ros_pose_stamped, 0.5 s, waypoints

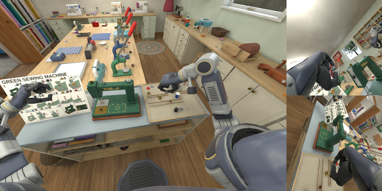R 440 -213 228, 15 -9 -99, 51 86 0, 0, tips 18 35 106, 19 55 108, 7 44 65, -10 42 57, -22 41 52. L 515 363 273, 46 -79 -41, -23 34 -91, 12, tips 17 -28 106, 17 -66 108, 6 -43 74, -10 -40 66, -21 -39 59. Base. Head -11 50. Camera 109 -15 625, 63 -13 -76, -20 -98 0
right_pose: {position: {x: 0.4402, y: -0.2126, z: 0.2275}, orientation: {x: 0.261, y: 0.962, z: -0.025, w: 0.082}}
right_gripper: {position: 0.0000}
right_thumb: {thumb_x: 0.0180, thumb_y: 0.0345, thumb_z: 0.1063}
right_index: {index_x: 0.0189, index_y: 0.0548, index_z: 0.1082}
right_middle: {middle_x: 0.0068, middle_y: 0.0442, middle_z: 0.0648}
right_ring: {ring_x: -0.0099, ring_y: 0.0422, ring_z: 0.0574}
right_little: {little_x: -0.0217, little_y: 0.0413, little_z: 0.0517}
left_pose: {position: {x: 0.5150, y: 0.3634, z: 0.2729}, orientation: {x: -0.229, y: 0.808, z: -0.526, w: 0.136}}
left_gripper: {position: 0.0118}
left_thumb: {thumb_x: 0.0174, thumb_y: -0.0278, thumb_z: 0.1061}
left_index: {index_x: 0.0175, index_y: -0.0658, index_z: 0.1078}
left_middle: {middle_x: 0.0064, middle_y: -0.0434, middle_z: 0.0738}
left_ring: {ring_x: -0.0098, ring_y: -0.0404, ring_z: 0.0662}
left_little: {little_x: -0.0214, little_y: -0.0393, little_z: 0.0592}
base: {forward: 0.0000, left: 0.0000, turn_left: 0.000}
head: {pan: -0.200, tilt: 0.869}

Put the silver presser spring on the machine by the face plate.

right_pose: {position: {x: 0.4673, y: -0.0328, z: 0.2980}, orientation: {x: 0.211, y: 0.974, z: -0.018, w: 0.085}}
right_thumb: {thumb_x: 0.0185, thumb_y: 0.0386, thumb_z: 0.1050}
right_index: {index_x: 0.0196, index_y: 0.0507, index_z: 0.1061}
right_middle: {middle_x: 0.0068, middle_y: 0.0442, middle_z: 0.0647}
right_ring: {ring_x: -0.0100, ring_y: 0.0423, ring_z: 0.0573}
right_little: {little_x: -0.0210, little_y: 0.0405, little_z: 0.0522}
left_pose: {position: {x: 0.5149, y: 0.3642, z: 0.2729}, orientation: {x: -0.229, y: 0.807, z: -0.526, w: 0.136}}
left_thumb: {thumb_x: 0.0170, thumb_y: -0.0277, thumb_z: 0.1060}
left_middle: {middle_x: 0.0063, middle_y: -0.0439, middle_z: 0.0731}
left_ring: {ring_x: -0.0098, ring_y: -0.0404, ring_z: 0.0663}
left_little: {little_x: -0.0212, little_y: -0.0393, little_z: 0.0586}
base: {forward: 0.0001, left: 0.0001, turn_left: 0.000}
